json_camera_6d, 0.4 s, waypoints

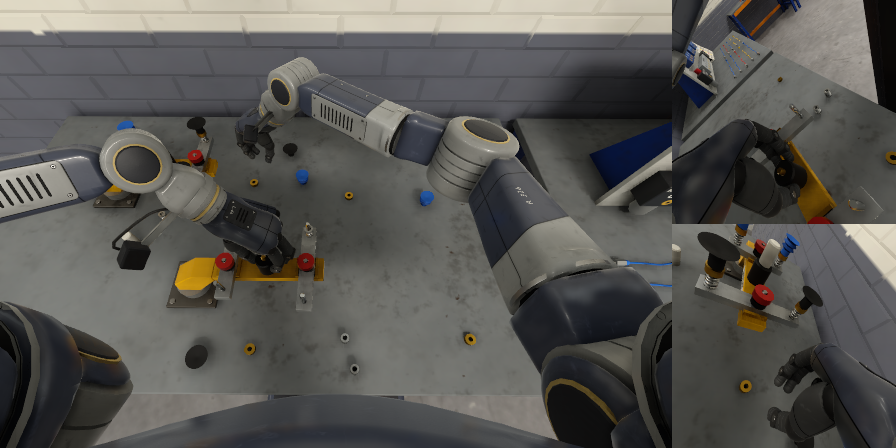R -176 -162 678, 0 50 87, -88 -41 23, 25, tips 15 27 124, 24 67 125, 6 67 125, -10 40 66, -21 39 59. L -123 62 495, -1 51 86, -98 -16 8, 25, tips 15 -27 124, 24 -66 125, 6 -67 125, -11 -43 56, -22 -42 51. Base. Head 0 60. Camera 595, 0 -50 -87
{"right": {"position": [-0.176, -0.162, 0.678], "rotation": [-0.467, 0.764, -0.444, -0.884, -0.405, 0.233], "gripper": 0.025, "thumb": [0.015, 0.027, 0.124], "index": [0.024, 0.067, 0.125], "middle": [0.006, 0.067, 0.125], "ring": [-0.010, 0.040, 0.066], "little": [-0.021, 0.039, 0.059]}, "left": {"position": [-0.123, 0.062, 0.495], "rotation": [-0.180, 0.845, -0.504, -0.984, -0.162, 0.081], "gripper": 0.025, "thumb": [0.015, -0.027, 0.124], "index": [0.024, -0.066, 0.125], "middle": [0.006, -0.067, 0.125], "ring": [-0.011, -0.043, 0.056], "little": [-0.022, -0.042, 0.051]}, "base": [0.000, 0.000, 0.000], "head": [0.000, 1.048]}

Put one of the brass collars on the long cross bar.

{"right": {"position": [-0.211, -0.127, 0.710], "rotation": [-0.342, 0.814, -0.469, -0.940, -0.296, 0.172], "gripper": 0.025, "thumb": [0.015, 0.027, 0.124], "index": [0.024, 0.067, 0.125], "middle": [0.006, 0.067, 0.125], "ring": [-0.010, 0.040, 0.066], "little": [-0.021, 0.039, 0.059]}, "left": {"position": [-0.123, 0.062, 0.495], "rotation": [-0.180, 0.845, -0.504, -0.984, -0.161, 0.081], "gripper": 0.011, "thumb": [0.015, -0.037, 0.122], "index": [0.023, -0.062, 0.124], "middle": [0.006, -0.062, 0.123], "ring": [-0.011, -0.043, 0.055], "little": [-0.022, -0.041, 0.051]}, "base": [0.000, 0.000, 0.000], "head": [0.001, 1.048]}
